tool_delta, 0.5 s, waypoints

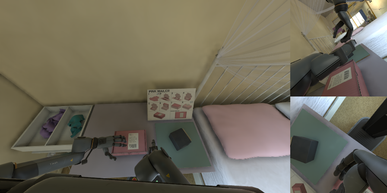R 57 629 162, 10 44 89, 18 87 -45, 31, tips 15 13 124, 25 61 125, 6 60 124, -14 62 121. L -186 712 184, 45 89 6, -87 45 -22, 21, tips 101 -69 63, 29 -104 124, 6 -108 125, -18 -105 121. Base. Head 3 48. Camera 1597, 0 74 67, 100 0 0

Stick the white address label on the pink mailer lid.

R500501499500500500499t500500500i500500500m500499499r500501500 L501499476503501500501t500500500i500500500m500500500r500501500 B500500500 E501500
